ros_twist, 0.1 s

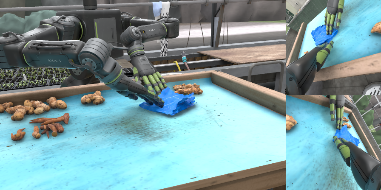R 473 -403 893, 10 -7 -99, 30 95 -4, 29, tips 56 104 74, 26 142 98, 5 154 101, -17 142 101, -40 123 85. L 388 -191 898, -7 4 -100, -87 49 8, 30, tips 55 -104 75, 27 -144 97, 5 -154 102, -18 -145 98, -40 -123 85. Camera 843 -971 1181, -48 82 -31, 87 49 -5

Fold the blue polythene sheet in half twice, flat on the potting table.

right_twist: {linear: {x: 0.002, y: 0.000, z: -0.005}, angular: {x: -0.02, y: -0.03, z: 0.00}}
right_gripper: {position: 0.029}
right_thumb: {thumb_x: 0.000, thumb_y: 0.000, thumb_z: 0.000}
right_index: {index_x: 0.000, index_y: 0.000, index_z: 0.000}
right_middle: {middle_x: 0.000, middle_y: 0.000, middle_z: 0.000}
right_ring: {ring_x: -0.001, ring_y: -0.011, ring_z: 0.011}
right_little: {little_x: 0.000, little_y: 0.000, little_z: 0.000}
left_twist: {linear: {x: 0.000, y: 0.000, z: 0.000}, angular: {x: 0.00, y: 0.00, z: 0.00}}
left_gripper: {position: 0.027}
left_thumb: {thumb_x: 0.000, thumb_y: 0.000, thumb_z: 0.000}
left_index: {index_x: 0.000, index_y: 0.000, index_z: 0.000}
left_middle: {middle_x: 0.000, middle_y: 0.000, middle_z: 0.000}
left_ring: {ring_x: 0.000, ring_y: 0.000, ring_z: 0.000}
left_little: {little_x: 0.000, little_y: 0.000, little_z: 0.000}
